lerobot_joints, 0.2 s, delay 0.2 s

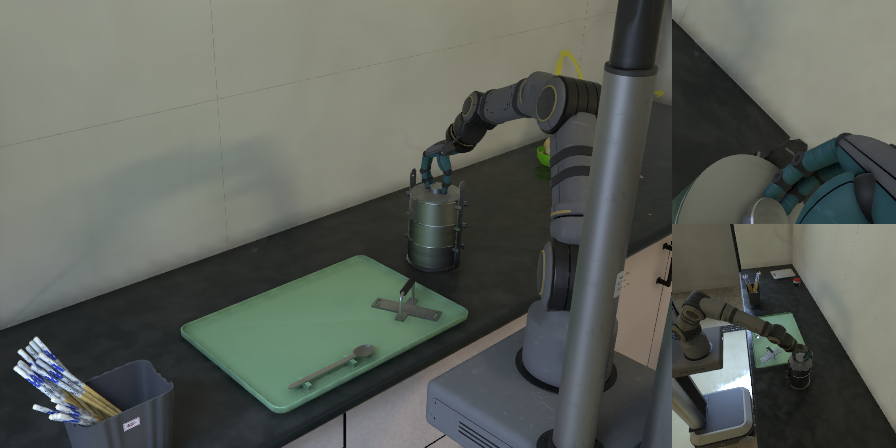R joints 49 35 24 81 6 32 -32, 565 -245 177, 1 0 -100, 100 -9 1, 28, tips 13 13 104, 21 54 106, 6 54 105. Torso joints 590. Base. Camera -483 913 819, 69 -58 -43, -65 -76 -1
{"j1.pos": 49.0, "j2.pos": 35.3, "j3.pos": 24.0, "j4.pos": 81.2, "j5.pos": 5.7, "j6.pos": 32.2, "j7.pos": -32.2, "grip.pos": 35, "thumb_x.pos": 12.6, "thumb_y.pos": 13.3, "thumb_z.pos": 104.4, "index_x.pos": 21.0, "index_y.pos": 53.9, "index_z.pos": 105.5, "middle_x.pos": 5.7, "middle_y.pos": 54.4, "middle_z.pos": 105.3, "t1.pos": 589.7, "forward.pos": 0.0, "left.pos": 0.0, "turn_left.pos": 0.0}

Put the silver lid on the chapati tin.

{"j1.pos": 49.0, "j2.pos": 33.3, "j3.pos": 24.1, "j4.pos": 79.7, "j5.pos": 6.0, "j6.pos": 35.4, "j7.pos": -31.7, "grip.pos": 62, "thumb_x.pos": 12.5, "thumb_y.pos": 4.8, "thumb_z.pos": 104.4, "index_x.pos": 20.4, "index_y.pos": 70.7, "index_z.pos": 105.4, "middle_x.pos": 5.6, "middle_y.pos": 70.1, "middle_z.pos": 105.2, "t1.pos": 589.7, "forward.pos": 0.0, "left.pos": -0.1, "turn_left.pos": 0.0}
